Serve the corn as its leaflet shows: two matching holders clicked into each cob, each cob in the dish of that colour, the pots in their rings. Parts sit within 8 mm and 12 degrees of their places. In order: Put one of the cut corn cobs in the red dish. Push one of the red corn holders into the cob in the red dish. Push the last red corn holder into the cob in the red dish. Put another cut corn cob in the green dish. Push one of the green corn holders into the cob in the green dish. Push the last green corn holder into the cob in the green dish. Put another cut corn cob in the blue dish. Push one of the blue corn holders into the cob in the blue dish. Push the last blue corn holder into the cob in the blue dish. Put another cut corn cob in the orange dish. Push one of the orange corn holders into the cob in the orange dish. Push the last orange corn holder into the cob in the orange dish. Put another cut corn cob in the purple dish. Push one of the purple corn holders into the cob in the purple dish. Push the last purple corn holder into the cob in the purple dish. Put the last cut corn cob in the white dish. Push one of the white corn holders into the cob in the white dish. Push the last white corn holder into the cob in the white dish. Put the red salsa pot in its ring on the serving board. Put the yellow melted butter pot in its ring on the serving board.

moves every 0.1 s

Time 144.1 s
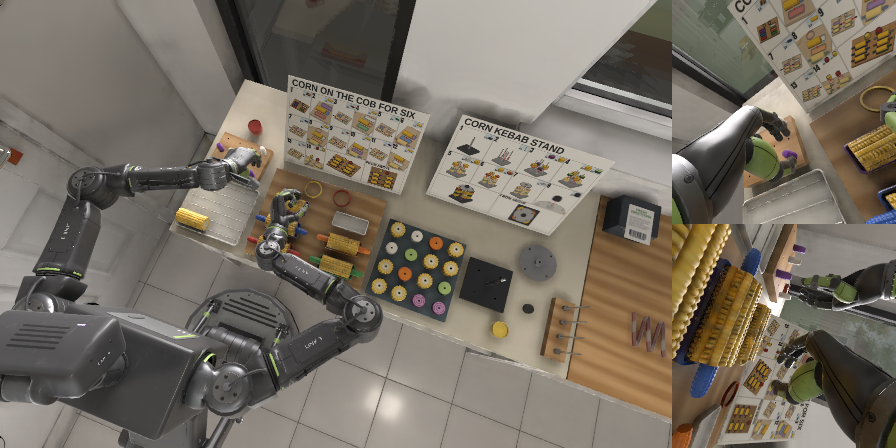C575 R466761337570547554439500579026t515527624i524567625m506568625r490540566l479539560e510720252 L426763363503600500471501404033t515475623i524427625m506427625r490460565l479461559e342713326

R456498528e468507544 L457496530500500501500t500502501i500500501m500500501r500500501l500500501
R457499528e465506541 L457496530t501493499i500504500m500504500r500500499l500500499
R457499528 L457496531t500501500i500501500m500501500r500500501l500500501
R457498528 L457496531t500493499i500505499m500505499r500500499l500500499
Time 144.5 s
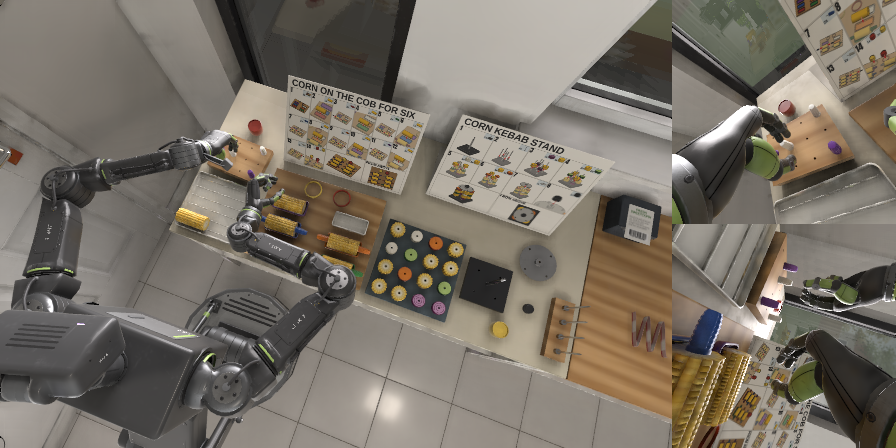C575 R449761347570547554439500579026t515527624i524567625m506568625r490540566l479539560e495723269 L410762374503600499471500404028t516472623i523429625m506429625r490460565l479461559e327712326

R457499528500500500500 L458497530t500501501i500501500m500501500r500500501l500500501
R459499527e458502528 L458497530t500493499i500504499m500504499r500500499l501500499
R463498524e462499523 L463497526t500502500i500499500m500500501r500500501l501500501
R472498518 L473496519t500494498i500504499m500504499r500500499l500500499
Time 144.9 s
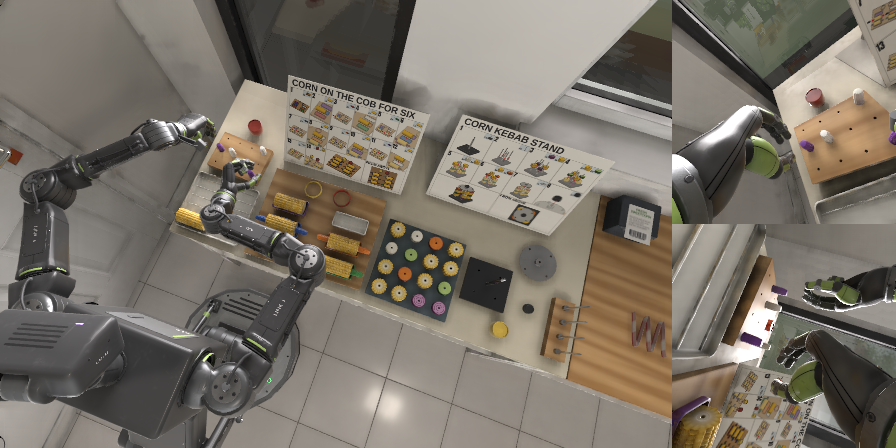C575 R428761360570547553439501579026t515527624i524567625m506568625r490540566l479539560e477724281 L389761388503600499471500404021t516468623i523432624m506432624r490460565l479461559e317711323

R482499511 L483497512t500502501i500499501m500500501r500500501l500500501
R491499506 L491498506t500494499i500503500m500503499r500499498l500500499
R496498502 L497499502t499507502i500499501m500499501r500500501l500500501
hold
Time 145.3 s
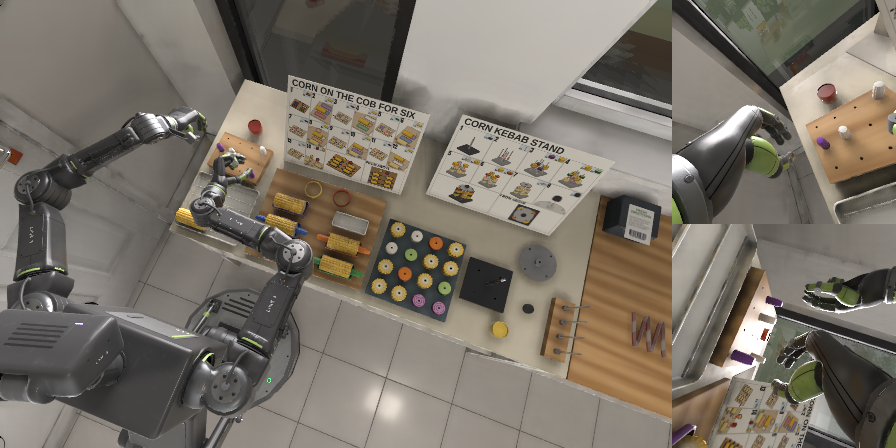C575 R423761364570547554439500579026t515527624i524567625m506568625r490540566l479539560e471725284 L384761392503600500471501404018t515467623i523434625m506434625r490460565l479461559e315711323

R500499499
hold
hold
L500498499
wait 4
R502498499 L502499498
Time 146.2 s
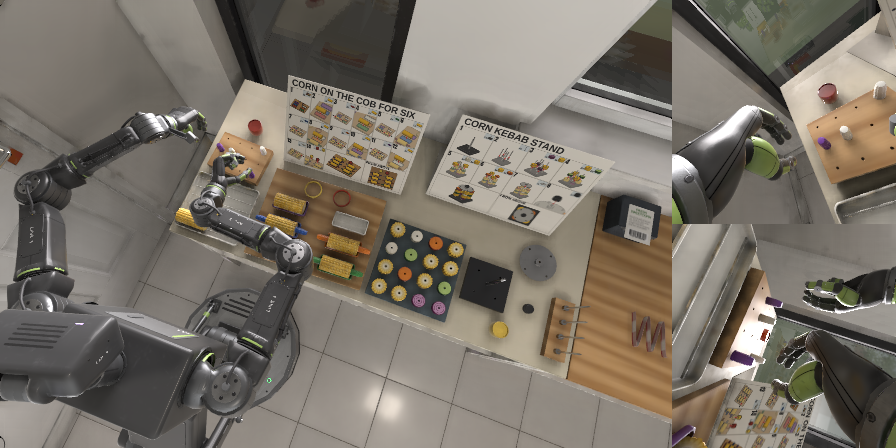C575 R423761364570547554439500579026t515527624i524567625m506568625r490540566l479539560e471725284 L384761392503600500471501404026t514474625i524432625m506433625r490460566l478461560e315711323

hold
hold
R501499498 L501498498
hold
R501501499
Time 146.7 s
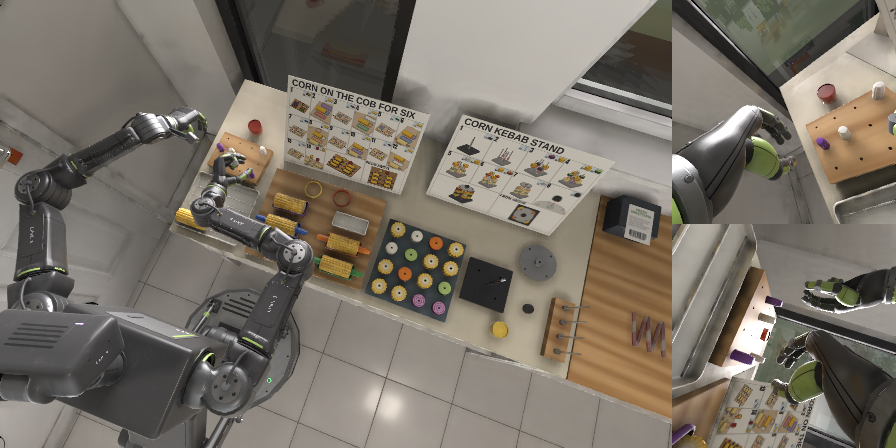C575 R423761364570547554439500579026t515527624i524567625m506568625r490540566l479539560e471725283 L384761392503600500471501404026t514474625i524432625m506433625r490460566l479461560e315711323

R501511500
R502521501
R502525500
R501524499
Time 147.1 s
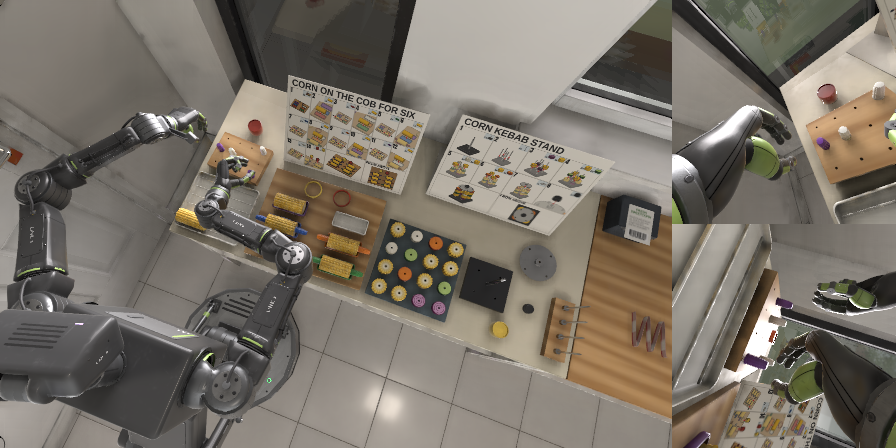C575 R424769365570547554439500579026t515527624i524567625m506568625r490540566l479539560e470729282 L384761392503600500471501404026t514474625i524432625m506433625r490460566l479461560e315711323

R500520499e495508499
R500514499
R500508499
R500506498t500504500i500495500m500495500
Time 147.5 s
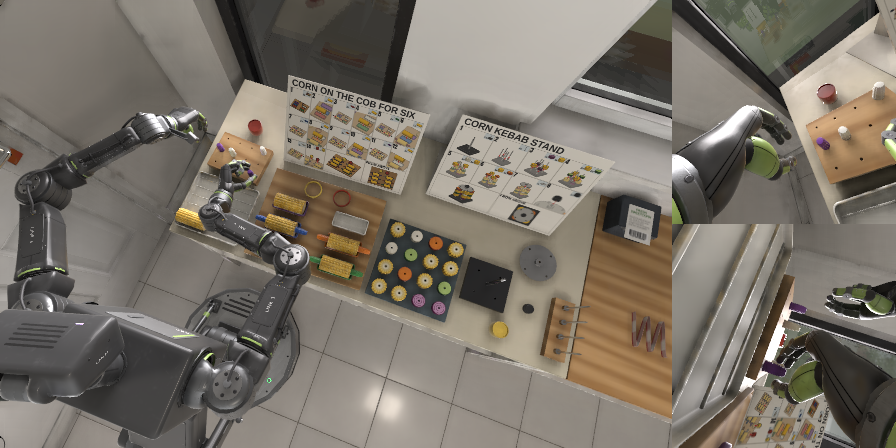C575 R423776365570547554439500579026t515527624i524567625m506568625r490540566l479539560e469732282 L384761392503600500471501404026t514474625i523432625m506433625r490460566l478461560e315711323

R501503498
R501501499t500504500i500495500m500495500
Rt500504500i500495500m500495500
Rt500504500i500495500m500495500
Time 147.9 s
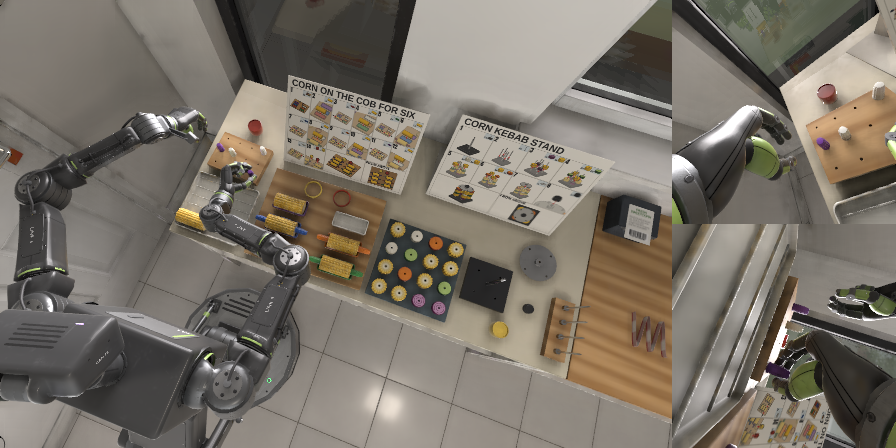C575 R423777365570547554439500579016t515531624i524562626m506562626r490540566l479539560e469733282 L384761392503600500471501404026t514474625i524432625m506433625r490460566l479461560e315711323

Rt500504500i500501500m500495500
Rt500499500m500494500
Rm500494500
Rt500506498i499495499m500498498
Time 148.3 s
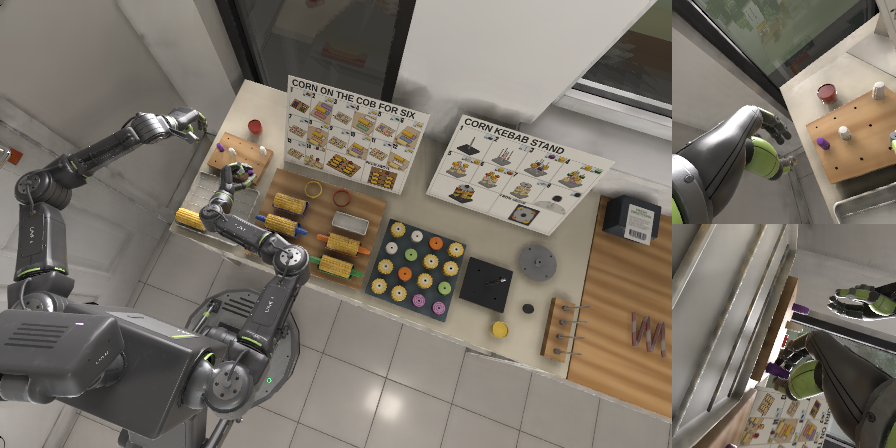C575 R423777365570547554439500579014t515531625i524563626m506556626r490540566l479539560e469733282 L384761392503600500471501404026t514474625i523432625m506433625r490460566l479461560e315711323

R501498499t501512497i499492499m500498498r500500497l500500497
R501492499t500509498i499494499m500500499
R501485499t500508498m500498499r500500497l501500497
R501475499t500508498i499494498m500497498r500500497l501501498
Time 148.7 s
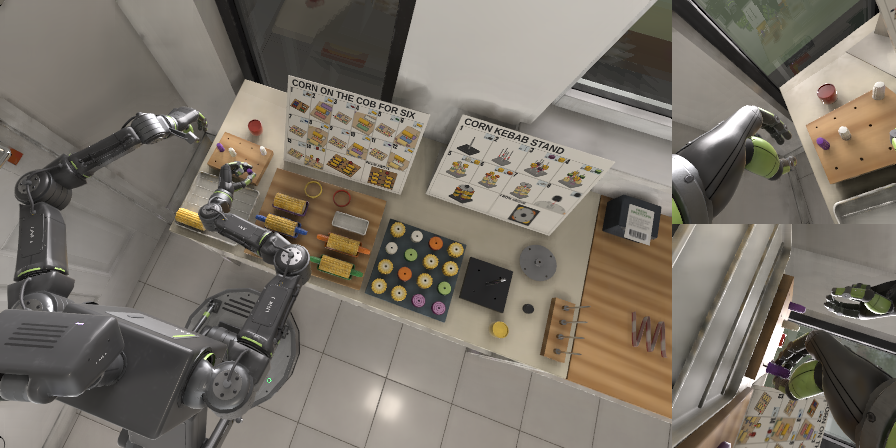C575 R424774365570547554439500579011t515533624i524561626m506557626r490540563l479539557e469731282 L384761392503600500471501404026t514474625i524432625m506433625r490460566l479461560e315711323

R500467498t501509498l501501498
R503463497500501502500t501510497r500500497l500500498e508481504
R506466495499502505500t502510497i499494498r500500497l500500498e510482502
R513477493499505510500l500500498
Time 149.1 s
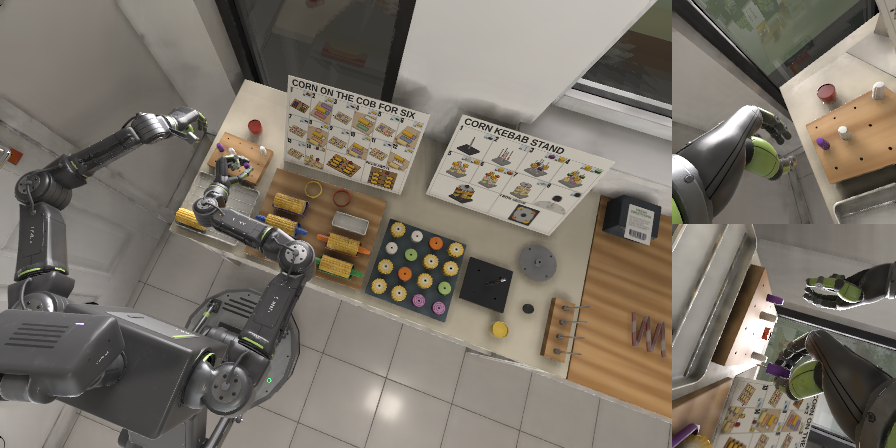C575 R425760364569550553440499580010t514534624i524561626m506557625r490540560l479540554e473724283 L384761392503600500471501404026t514474625i523432625m506433625r490460566l478461560e315711323

R517489490498506514500m500496498r500501497l500501498 L501499499500500501500
R521497488497507516500t502510497i499493498l500501498 L503499498502501504500
R522498488498507517500 L506498496505502509500
R523499488498508517500t502511497r500501499l500501499 L508498495507503513500
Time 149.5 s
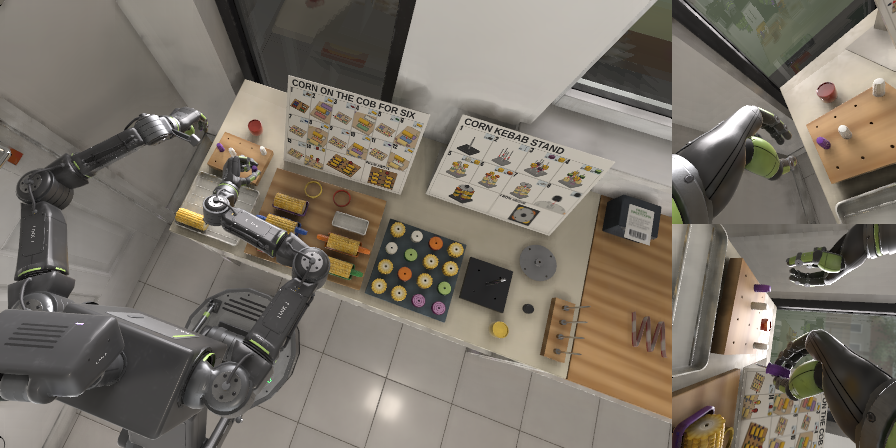C575 R433758359560567544449489586010t515534624i524561626m506557625r490541557l478541552e482725278 L385761392496600503470501405026t514474625i523432625m506433625r490460566l479461560e317710323

R522500488497508517500 L509498495508504515500e517491505
R522500488497507517500 L510499495508505516500
R522499488497507517500t503511497r500501499e521502482 L510499495508504516500
R523499487498508517500e521501481 L510499495508504516500
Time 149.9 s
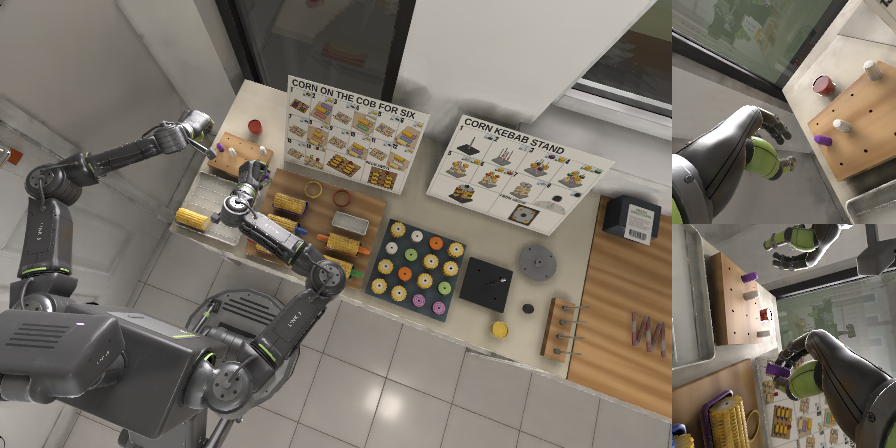C575 R442759354546582534463483591010t515534624i524561626m506557625r490542557l478542551e491728271 L388761391474596514463504407026t514474625i523432625m506433625r490460566l479461560e324707326

R523499487498508518500 L509499495509504516500
R523501487497507518500r499501499 L509499494509504516500
R522500488497507517500 L509499494508504516500
R522500488497508517500i499492498 L509500495508505517500
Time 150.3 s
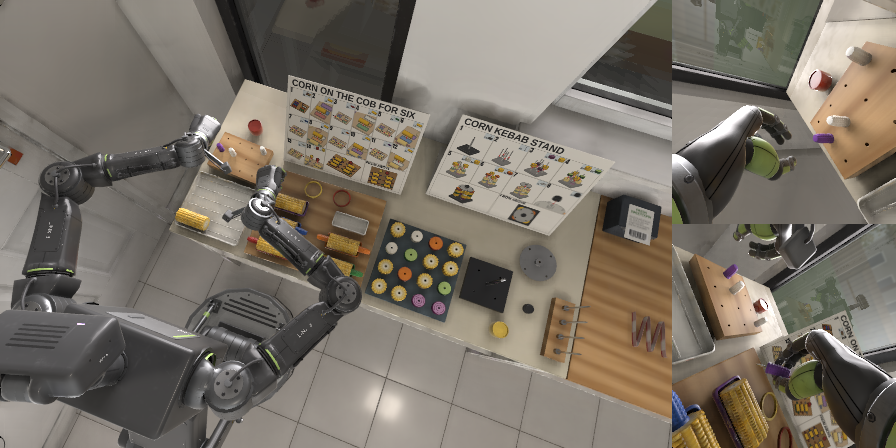C575 R451760349526593526479479596010t515534624i524561626m506557625r490543556l478542551e500729262 L391760390453584527456505410026t514474625i523432625m506433625r490460566l479461560e333706327

R523501488497508517500 L508501495508505516500
R523501487498507517500 L508501495509504516500
R523500487498507517500t502512497i498492497 L508501495509504516500
R522501487497507517500 L508500495508504516500
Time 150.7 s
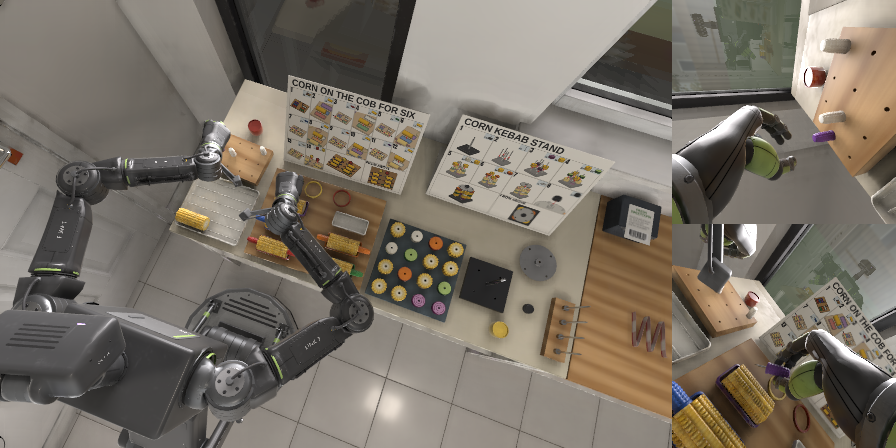C575 R460761344504598520495481598010t515534624i524560626m506557625r489543556l478542551e507730251 L394761389437566540449503414026t514474625i523432625m506433625r490460566l479461560e343707327

R522501488497507518500t503512496i498491497 L507500495508504515500
R522501488498508517500 L506501496507503512500e519500498
R523501487498508517500e511497476 L504501497505502509500
R522502487497507517500 L501499498502502505500
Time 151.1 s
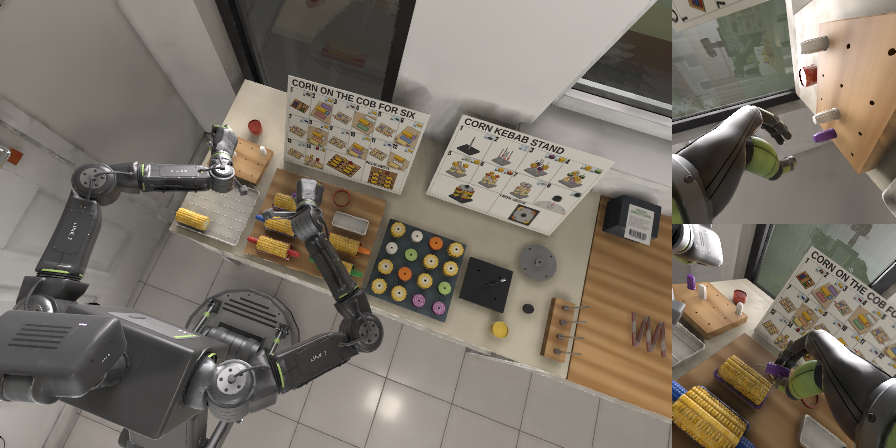C575 R469762339480597516511486598009t515534624i524561626m506557625r489543556l478542551e513730240 L397761388428549549445501417026t514474625i523432625m506433625r490460566l479461560e350707326

R522501488497507517500 L499499499501501502500
R521503487497507517500
R521501488498507517500
R517501490498506514500 L499498499500500500500
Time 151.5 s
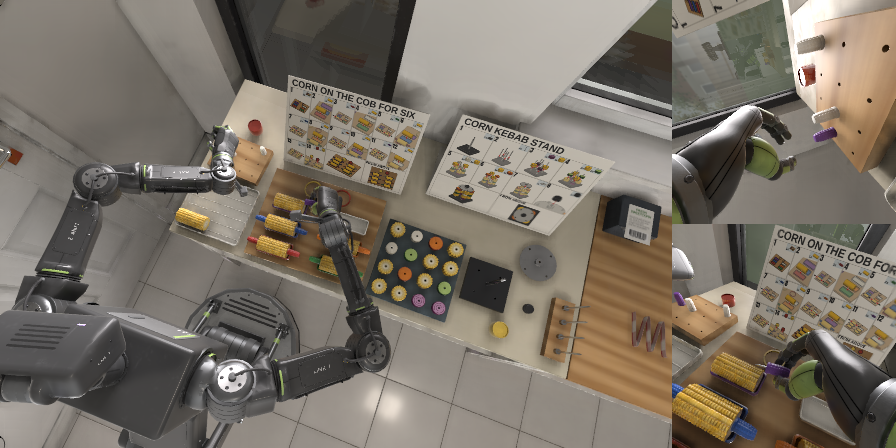C575 R477762335460590515523494597009t515534624i524561626m506557625r489543556l478542551e516729230 L397761388427547550444500417026t514474625i523432625m506433625r490460566l479461560e351707326

R512501492498504509500
R506500495499503505500 L499499500
R503499497500502503500
hold
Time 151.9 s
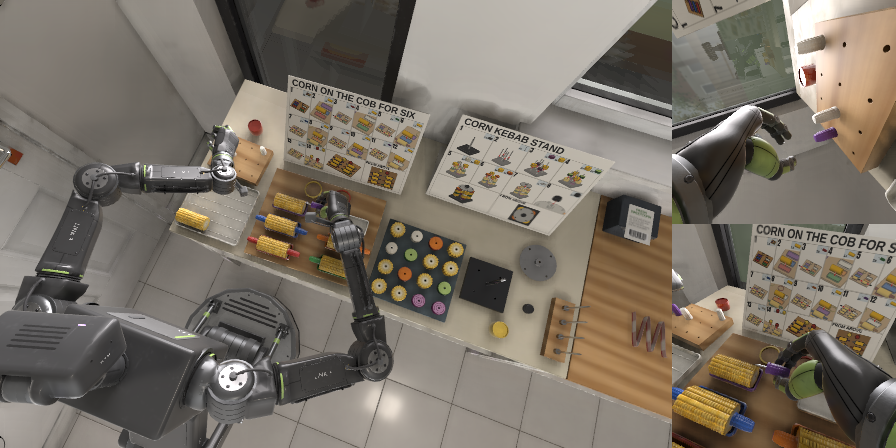C575 R482763332449585515529500596009t516534624i524561626m506557625r489543556l478542551e517729227 L397761388427547550444500417026t514474625i523432625m506433625r490460566l479461560e351707326

R499499499
hold
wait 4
R497498500i498490496m500497499 L497499500
hold
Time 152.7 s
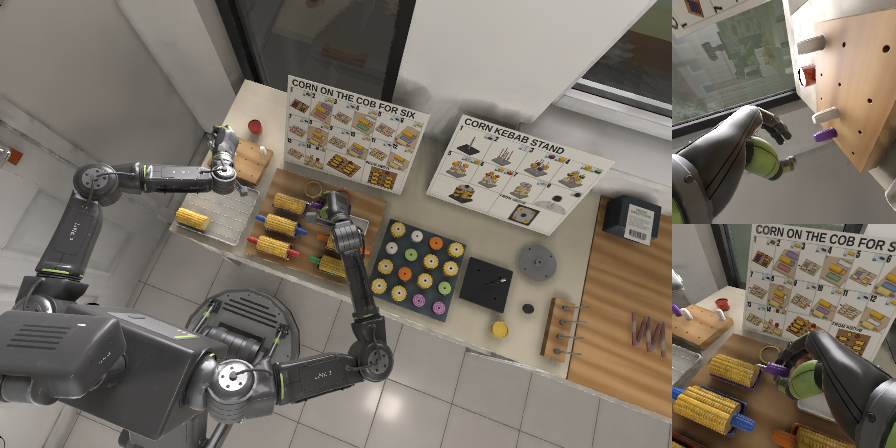C575 R482763332449585515529500596009t515534624i524560626m506557625r489543556l478542551e517729227 L397761388427547550444500417026t514474625i523432625m506433625r490460566l479461560e351707326

hold
hold
R499499500 L497512500
L496525502
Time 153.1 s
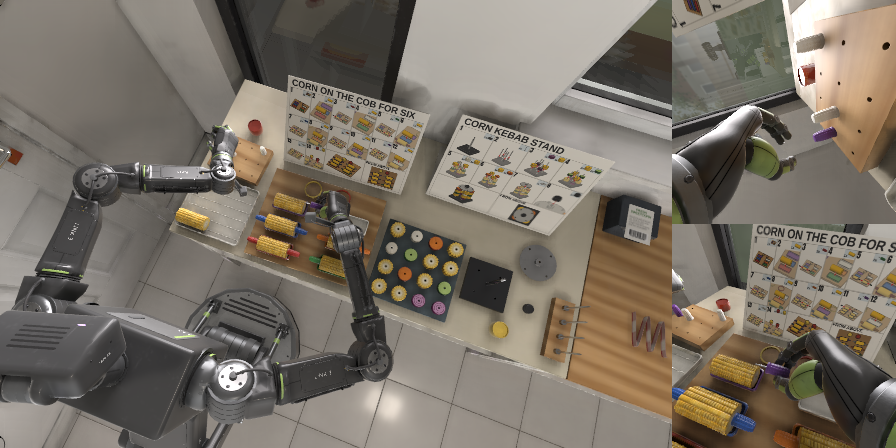C575 R482763332449585515529500596009t515534624i524560625m507556625r489543556l478542551e517729227 L396763388427547550444500417026t514474625i523432625m506433625r490460566l479461560e350708326

L496530501
L498525500
L499519499
L499514499
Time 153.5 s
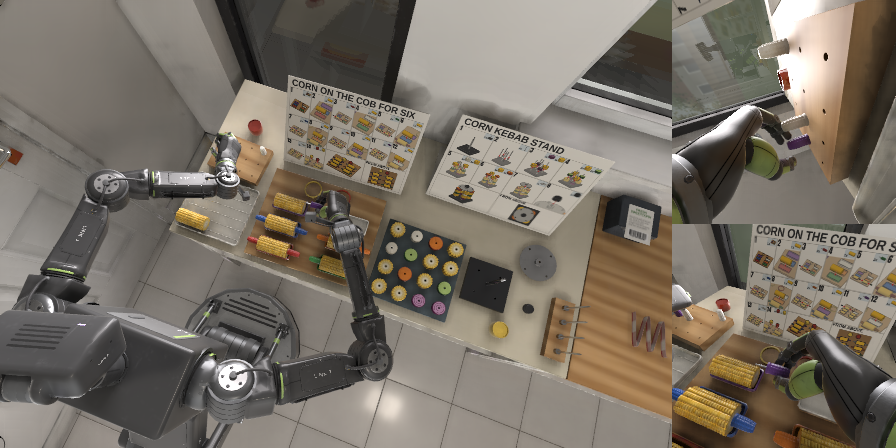C575 R482763333449585515529500596009t515534624i524560625m507556625r489543556l478542551e517729227 L396774388427547549444500417026t514474625i523432625m506433625r490460566l479461560e352715325

L499509499
L499506499t501494500i500505500m500505500
L499503500
L499501500t500494500i500505500m500505500
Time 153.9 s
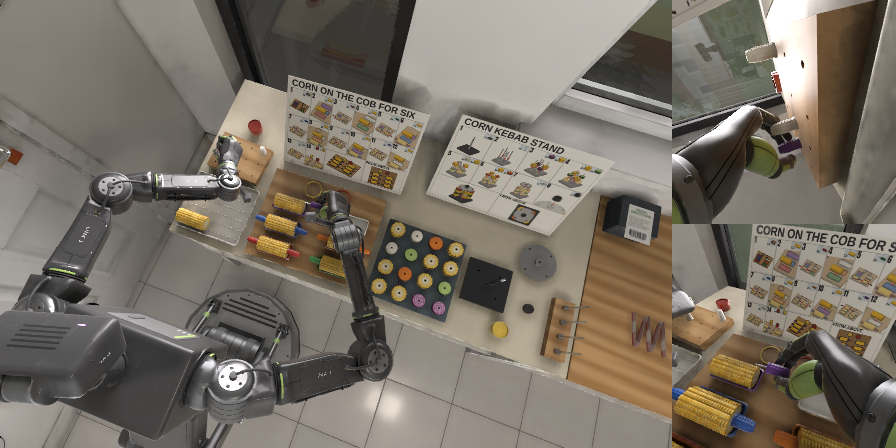C575 R482763332449585515529500596009t515534624i524560625m507556625r489543556l478542551e517729227 L396777388427547550444500417019t515470625i524436626m506436625r490460566l479461560e353717325

Lt500495500i500503500m500505500
Lt500495500i500500499m500505500
Lt500499499i500502499m500501499
Lt500495498i500504499m500502498r500500499l500500499
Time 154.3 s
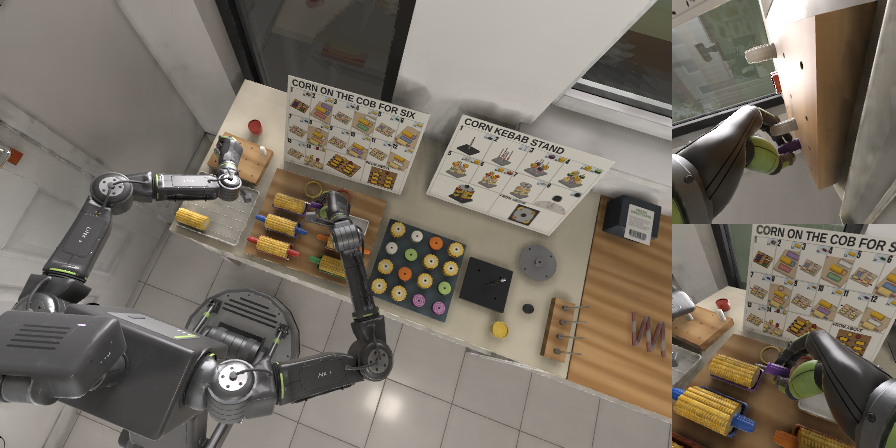C575 R482763332449585515529500596009t515534624i524560625m507556625r489543556l478542551e517729227 L396778388427547550444500417014t515467625i524437625m506439626r490460566l479461560e353718325

Lt501490496i499507498m500504497r500500497l500500497
Lt501487496i499508498m500506498l501500497
Lr500500497
L498493499r500500497l501499498
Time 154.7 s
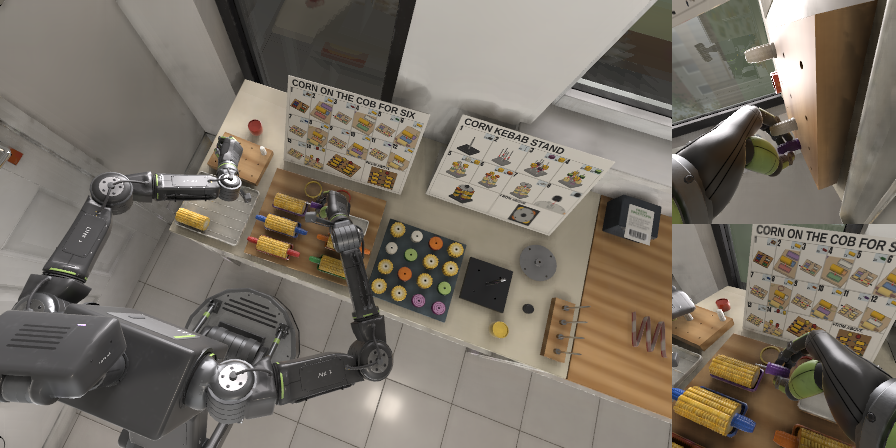C575 R482763332449585515529500596009t515534624i524560625m507556625r489543556l478542551e517729227 L396778388427547550444500417012t515466624i524438625m507440625r490460563l479461557e353718325

L498485499r500500497l501500498
Rt504512496 L499474499r500500497l500500498e496484503
L499467499r500500497l500500498e497479504
L500464498499499499500
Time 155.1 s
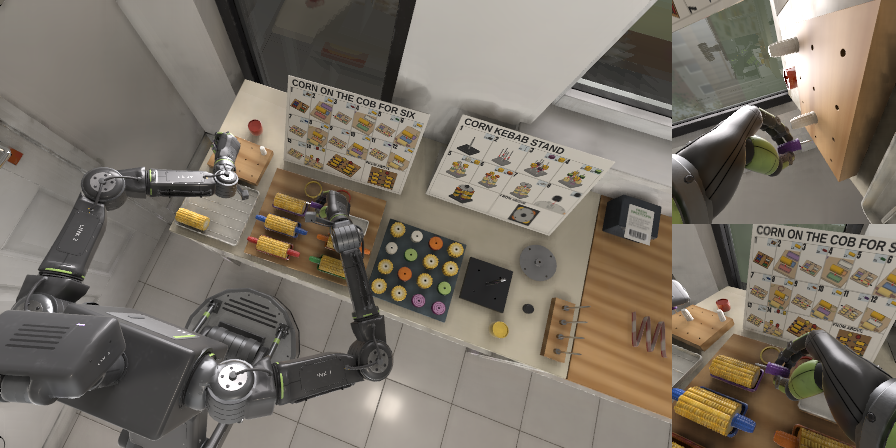C575 R482763332449585516529500596009t516534624i524560625m507556625r489543556l478542551e517729227 L396768388427547550444500417012t515466624i524438625m507440625r491460560l479460554e351711326

L502465495498499496500r500499498l500499498
L506471491496499491500
L508482487493498487500
L510488485492497485500t502488496r499499499l500499499
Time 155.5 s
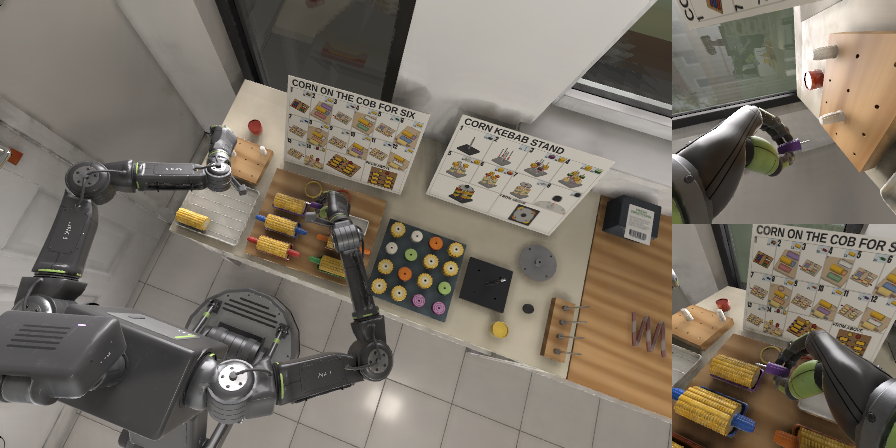C575 R482763332449585515529500596009t516534624i524560625m507556625r489543556l478542551e517729227 L399757385433559545445502416012t515466624i524438625m507440625r491459558l479459552e347705327

L512490485491497484500
L512492485491497483500e495496501
Re500499501 L511494484491497483500r500499499
L511496484492498484500
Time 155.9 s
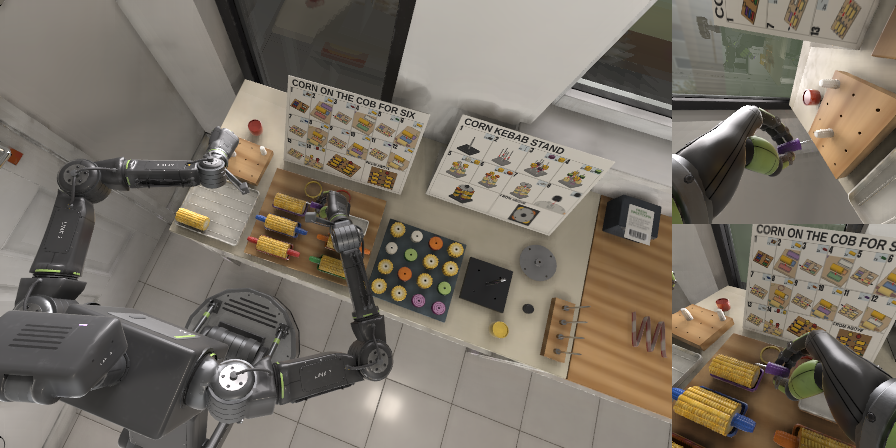C575 R481763332449585515529500596009t516534624i524560625m507556625r489543556l478542551e517729227 L405755378448579534450505413012t515466624i524438625m507440625r490458557l478458552e344704327

L511497484492498483500
L510501484491497483500
L510500484491497484500
L511500484491498484500
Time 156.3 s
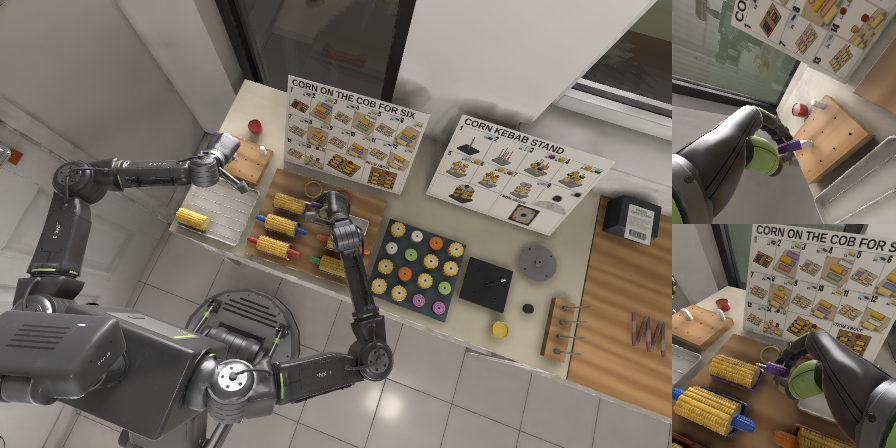C575 R482763333449585515529500596009t516534624i524560625m507556625r489543556l478542551e517729227 L411755371469592522455506411012t515466624i524438625m507440625r490458556l478458551e340706327

L511500485492498483500
L510500485491497483500
L510501484491497483500
L510501484492498483500
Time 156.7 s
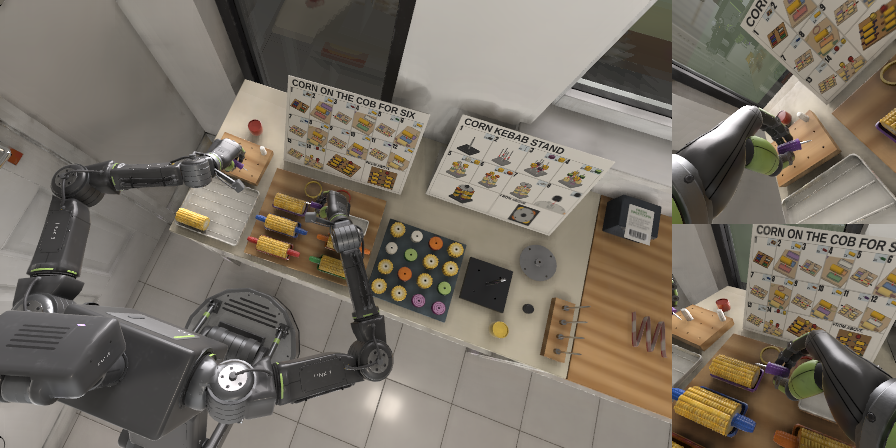C575 R482763332449585515529500596009t516534624i524560625m507556625r489543556l478542551e517729227 L418756364493599510460506408012t515466624i524438625m507440625r490458556l478458551e336711327

L510501484492498483500
L510502485491497484500
L511504485491497484500e491514497
L511507484491498483500e490515496
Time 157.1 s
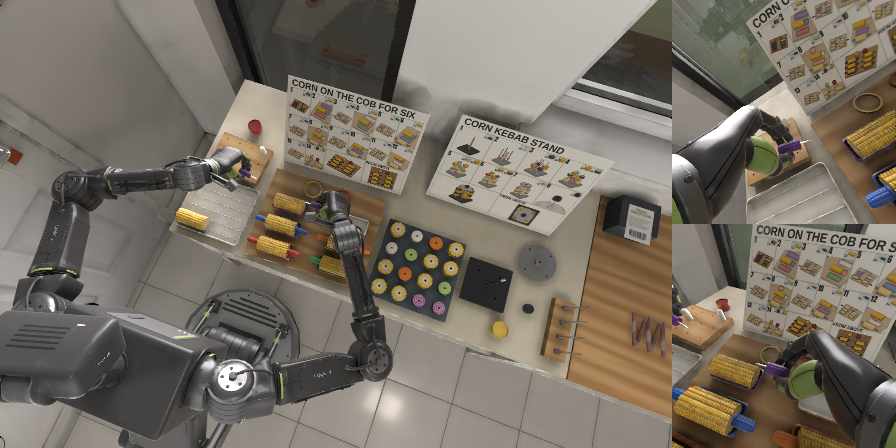C575 R482763332449585515529500596009t516534624i524560625m507556625r489543556l478542551e517729227 L424757357518598498466504406012t515466624i524438625m507440625r490458556l478458551e331717325

L510509484492498483500
L510509484492497483500
L510509484492498484500
L508507487493498487500
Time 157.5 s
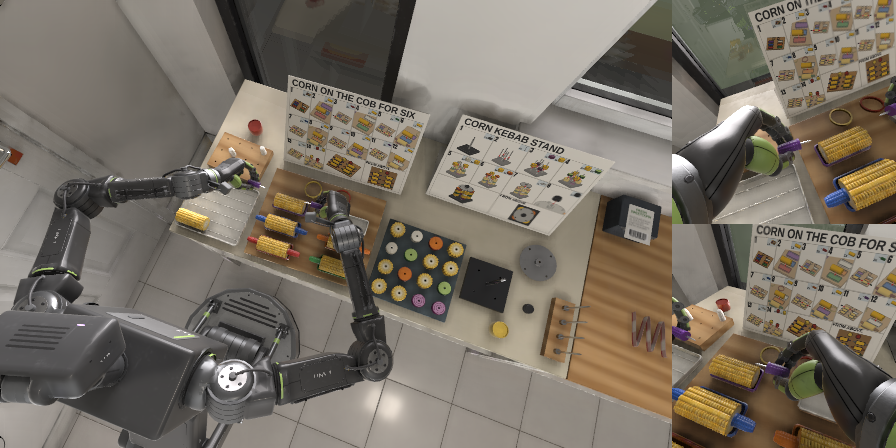C575 R482763332449585515529500596009t516534624i524560625m507556625r489543556l478542551e517729227 L430761350541590488470501405012t515466624i524438625m507440625r490458556l478458551e327726322

L506505491495499490500
L504503494497499493500
hold
L500500498500500499500
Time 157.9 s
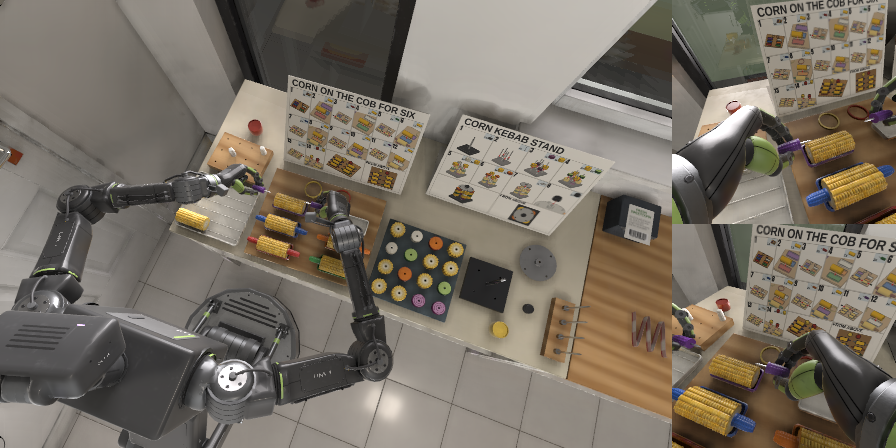C575 R482763332449585515529500596009t516534624i524560625m507556625r489543556l478542551e517729227 L433763347551585485471500404012t515466624i524438625m507440625r490458556l478458551e326730321

hold
Lt503489497m499506497r500499499l500500499
hold
hold
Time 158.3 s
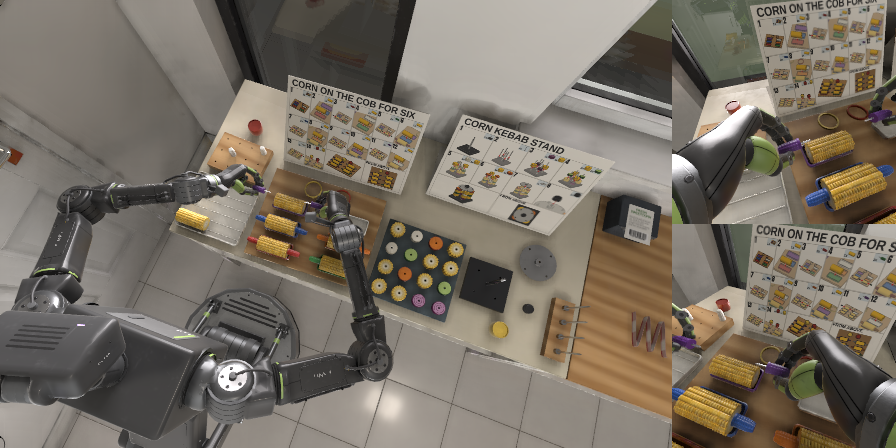C575 R482763332449585515529500596009t516534624i524560625m507556625r489543556l478542551e517729227 L433763347551585485471500404012t516466624i524438625m506440625r490457556l478458551e326730321

R498512499 L498511501500498501500
R497525499500501500500 L497523502500497502500
R498530499t502512497i499491497m499498500 L498528501
R499527500 L499526500e500510496
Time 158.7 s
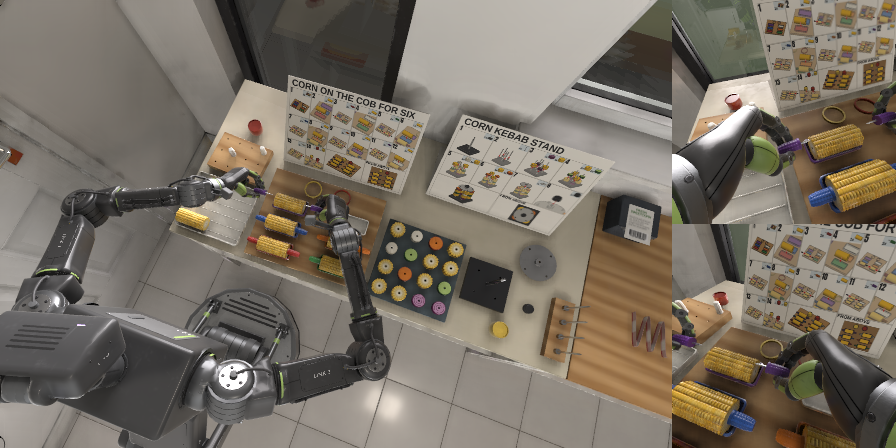C575 R481770332449584516530500595009t516534624i524560625m507556625r489543556l478542551e516732226 L433770348550586486474499404012t516466624i524438625m506440625r490457556l478458551e327734319

R499521499 L499521499
R499514499 L498515499
R499508499 L499508499
R498504500 L499504500
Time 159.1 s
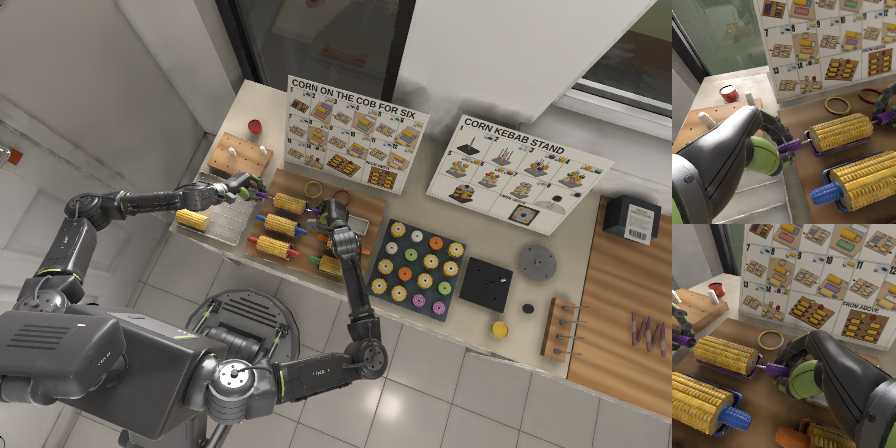C575 R481779332449584516530500595009t515535624i525560625m506556625r489543556l478542551e515735226 L432778348550586486474499404012t516466624i524438625m506441625r490457556l478458551e327737318

R499501500 Lt501488496m500504498
R499500499
L499499499
hold
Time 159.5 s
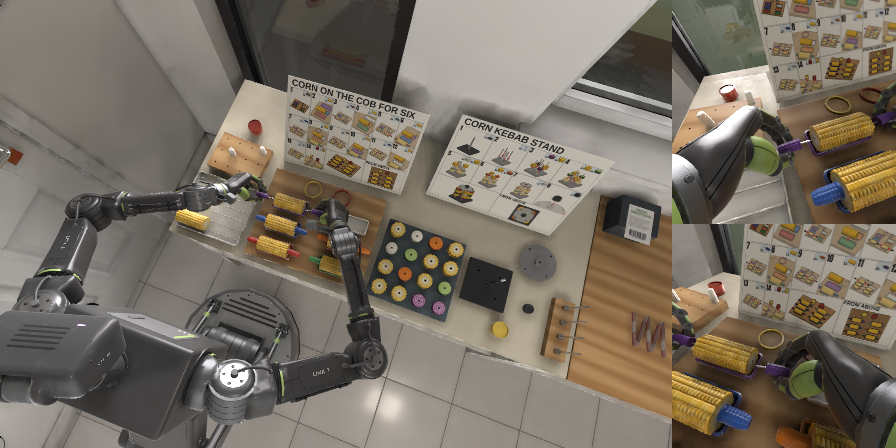C575 R481780332449584516530500595009t515535624i525560625m506556625r489543556l478542551e515735226 L432779348550586486474499404012t515466624i524438625m506440625r490457556l478458551e327738318

hold
L499499500
Rt504511497i497490497
hold
hold
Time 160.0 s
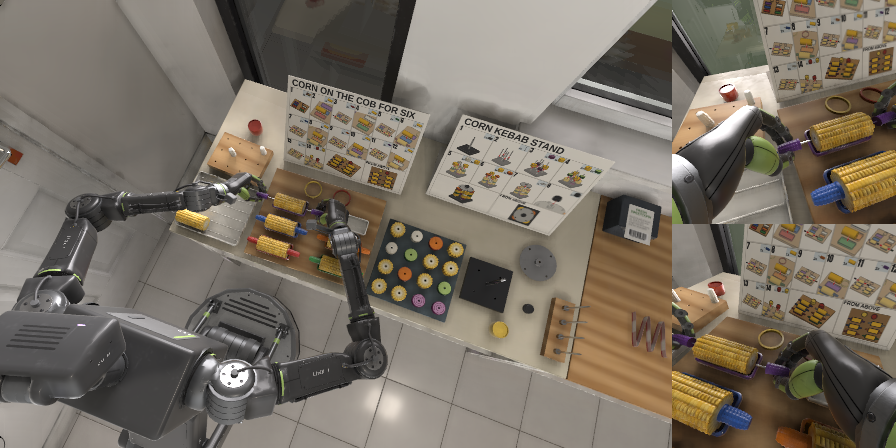C575 R481780332449584516530500595009t515535624i524561626m506556625r489543556l478542551e515735226 L432779348550586486474499404012t515466624i524438625m506440625r490457556l478458551e327738318

hold
hold
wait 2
R500499500501503503500
R501499500502505505500 L498498500500500499500
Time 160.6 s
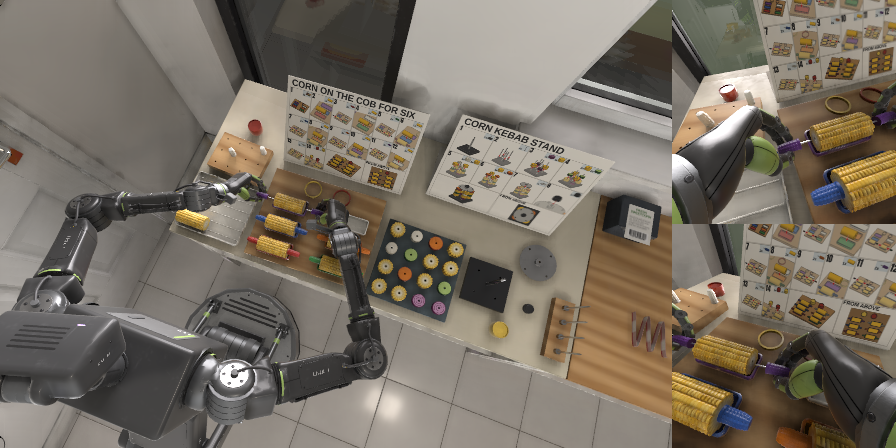C575 R481780332448583517532500595009t516535624i524561626m506556625r489543556l478542551e515735226 L432779348550586486474499404012t515466624i524438625m506440625r490457556l478458551e327738318

R501499499501504504500
hold
hold
hold
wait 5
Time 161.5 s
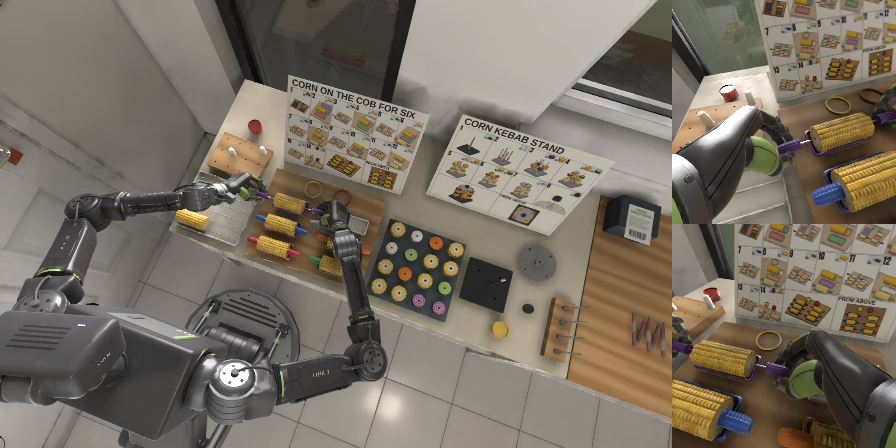C575 R482780332445581520535501594009t516535624i524561626m506556625r489543556l478542551e515736225 L432779348550585486474500404012t515466624i524438625m506440625r490457556l478458551e326738318

R496499501 L501499498500501499500
R493499502 L503499498
R493499501 L504499498500501499500
R495499501 L504499498
